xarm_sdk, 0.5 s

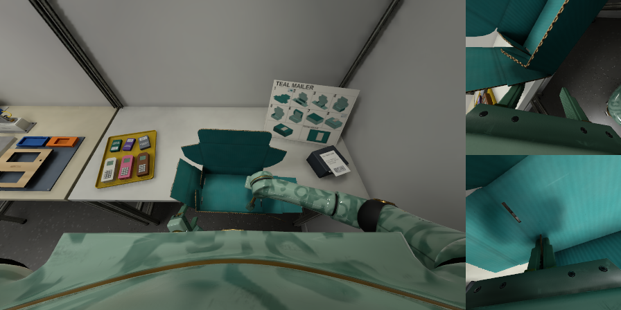R 356 -113 878, 36 -9 -93, 28 96 2, 2. L 243 169 879, 80 -8 -59, -58 -32 -75, 70. Base. Head 0 57. Camera 89 0 1546, 54 0 -84, 0 -100 0
right.set_servo_cartesian([355.8, -113.0, 878.1, 178.8, 21.7, 163.4])
right.set_gripper_position(18)
left.set_servo_cartesian([242.6, 169.2, 878.9, -128.4, -17.3, -82.2])
left.set_gripper_position(538)
base.move(0.0, 0.0, 0.0)
head.move(-0.1, 57.3)

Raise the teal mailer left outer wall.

right.set_servo_cartesian([352.3, -113.4, 867.7, 179.7, 19.8, 164.3])
right.set_gripper_position(0)
left.set_servo_cartesian([257.8, 141.7, 914.9, -142.0, -20.0, -80.4])
left.set_gripper_position(540)
base.move(-0.1, 0.0, 0.0)
